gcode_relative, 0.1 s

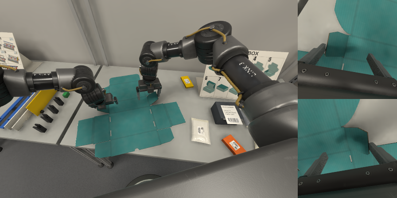R 585 -134 69, 0 2 -100, -2 -100 -2, 110. L 582 117 71, 41 -2 -91, -1 -100 2, 110. Head -14 52. Camera 122 -18 651, 60 -15 -79, -24 -97 0

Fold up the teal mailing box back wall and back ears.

T1 G91 G1 X0.0 Y-7.1 Z-1.5 A2.3 B0.0 C-0.1 S110.0
T2 G91 G1 X0.1 Y7.0 Z-1.3 A-2.5 B2.0 C-0.2 S110.0
